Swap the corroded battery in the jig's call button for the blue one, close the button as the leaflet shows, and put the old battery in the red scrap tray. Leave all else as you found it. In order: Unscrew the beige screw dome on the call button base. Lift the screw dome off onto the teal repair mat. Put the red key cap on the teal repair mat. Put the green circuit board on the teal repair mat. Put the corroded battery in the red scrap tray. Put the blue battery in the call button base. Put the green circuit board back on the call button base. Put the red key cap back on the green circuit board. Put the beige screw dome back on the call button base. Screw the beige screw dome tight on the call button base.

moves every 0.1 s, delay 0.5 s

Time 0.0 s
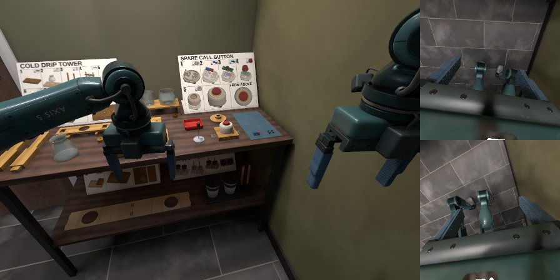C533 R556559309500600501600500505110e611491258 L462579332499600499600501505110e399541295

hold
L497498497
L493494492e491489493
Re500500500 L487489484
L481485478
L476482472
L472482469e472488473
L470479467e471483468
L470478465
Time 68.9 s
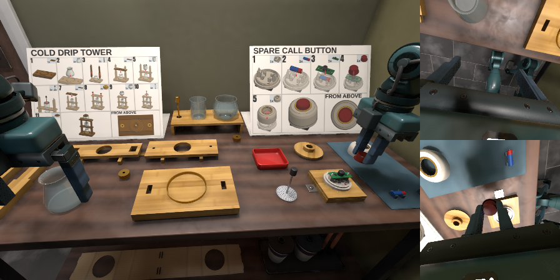C534 R593573343501600500506500400026e618508273 L436560300499600499600501506110e375531265

R511519506
R506517503
R502513500
R499507499
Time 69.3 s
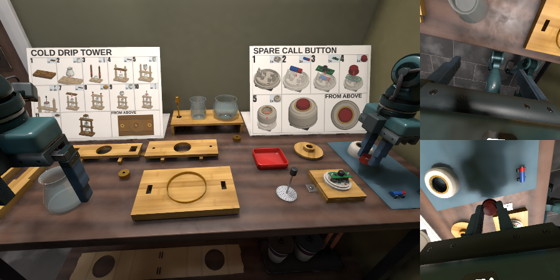C534 R601579347501600500506500400026e618512275 L436560300499600499600501506110e375531265

R499503500
hold
hold
R500500500
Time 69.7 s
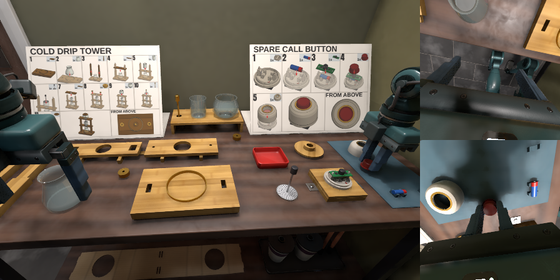C534 R605587348501600500504500400026e617515275 L436560300499600499600501505110e374532267

hold
R501501500
R501502500
R500502501
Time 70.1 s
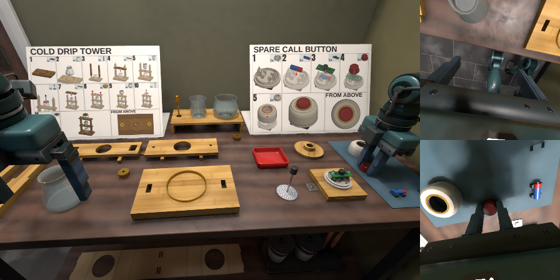C534 R605588348501600500504500400026e617515275 L436560300499600499600501505110e374532267

R500502501
hold
hold
R500502500500500500514
R500502500500500500512
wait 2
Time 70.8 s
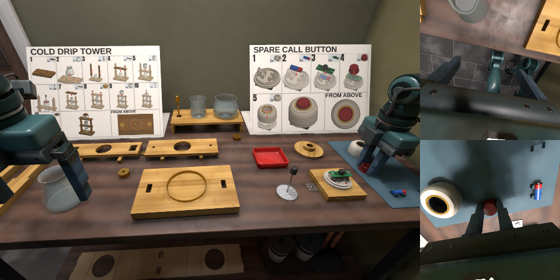C534 R605588348501600500504500400026e617516276 L436560300499600499600501505110e374532267

hold
hold
R500494500
R500487500
R497480500
